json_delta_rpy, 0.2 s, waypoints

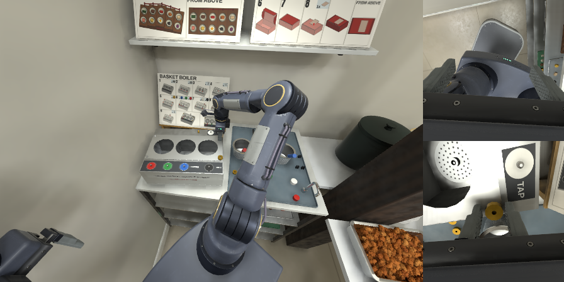R 387 -517 159, 0 0 -100, 59 -81 0, 33. L 251 156 381, 0 0 -100, 34 -94 0, 110. Base. Head -47 48. Camera 25 -59 766, 46 -49 -75, -73 -68 0

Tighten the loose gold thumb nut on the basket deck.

{"right": {"position": {"x": 0.2, "y": 0.0, "z": -0.3}, "rotation": {"roll": 0.1, "pitch": 0.1, "yaw": 5.4}, "grip": 0.12}, "left": {"position": {"x": -0.3, "y": 0.6, "z": 0.0}}, "base": {"forward": 0.2, "left": 0.0, "turn_left": 0.1}}
